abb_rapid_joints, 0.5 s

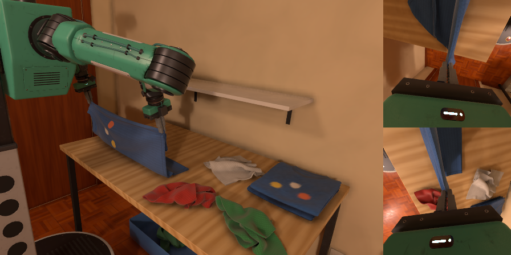R joints 55 76 -81 137 52 -73 -24, 403 -324 235, 25 -1 -97, 97 0 25, 4. L joints 61 76 -86 137 54 -73 -23, 401 318 238, 23 0 -97, -97 0 -23, 3. Torso joints 779. Base. Camera -249 -1100 584, 69 65 -32, 69 -72 4
T_ROB_R: MoveAbsJ [54.9,76.3,-81.2,137.1,51.7,-73.1,-23.8], vmax, fine, tool0;
T_ROB_R: g_MoveTo 3.7;
T_ROB_L: MoveAbsJ [60.6,75.6,-86.5,137.2,53.7,-73.2,-23.0], vmax, fine, tool0;
T_ROB_L: g_MoveTo 3.2;
Set_torso [779.4];
Set_base [0.0,0.0,0.0];

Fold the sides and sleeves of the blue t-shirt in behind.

T_ROB_R: MoveAbsJ [55.0,76.3,-81.2,137.1,51.8,-73.2,-23.8], vmax, fine, tool0;
T_ROB_R: g_MoveTo 2.4;
T_ROB_L: MoveAbsJ [60.6,75.6,-86.4,137.2,53.8,-73.3,-23.0], vmax, fine, tool0;
T_ROB_L: g_MoveTo 2.7;
Set_base [0.0,-0.1,0.0];
